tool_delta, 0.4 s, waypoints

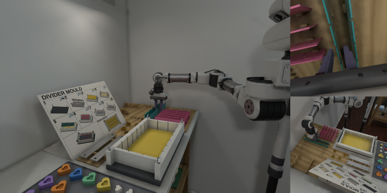R 86 354 1062, 0 100 -1, -91 0 42, 25. Base. Camera 397, -1 24 97, 100 3 0

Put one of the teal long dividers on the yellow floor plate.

R498498513499500500495
